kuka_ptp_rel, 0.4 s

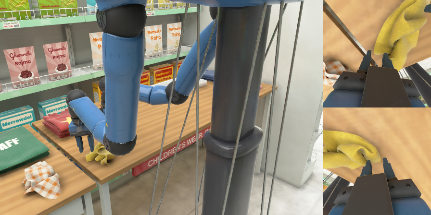R joints -27 22 75 3 -98 -28, 507 16 856, -4 3 -100, 82 -57 -5, 35. L joints -5 4 100 3 -104 -36, 451 176 856, -2 -5 -100, -66 -75 5, 35. Torso joints 737. Base. Camera -467 606 1454, 67 -63 -40, -69 -72 -1

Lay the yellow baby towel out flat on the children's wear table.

R: PTP_REL {A1 0.51, A2 0.73, A3 -5.78, A4 1.01, A5 4.38, A6 1.19}
L: PTP_REL {A1 0.27, A2 0.40, A3 -5.31, A4 0.50, A5 3.79, A6 0.99}
